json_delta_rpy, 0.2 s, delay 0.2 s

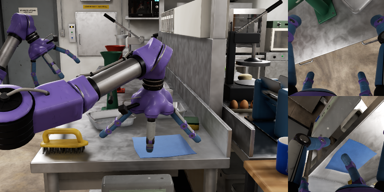R 542 -548 967, 12 18 -98, 71 68 21, 46, tips 0 -33 179, 144 0 160, 0 33 178, -144 0 160. L 629 153 1091, 46 -23 -86, -37 -93 5, 195, tips 0 110 179, 110 0 179, 0 -110 179, -110 0 179. Camera -88 -1166 1308, 68 70 -22, 71 -70 0

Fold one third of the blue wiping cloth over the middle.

{"right": {"position": {"x": 6.1, "y": 4.5, "z": -0.2}, "rotation": {"roll": -1.2, "pitch": -0.2, "yaw": 0.5}}, "left": {"position": {"x": 0.1, "y": -0.1, "z": 0.0}}}
